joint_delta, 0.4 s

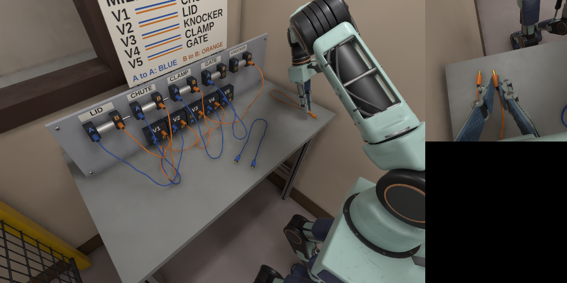R joints 17 56 -45 78 20 75 126, 352 -397 866, -39 4 -92, 11 99 -1, 12. Torso joints 304. Camera 179 384 1420, 46 -51 -72, -77 -64 -4

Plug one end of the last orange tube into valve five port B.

R424384502573378438292488
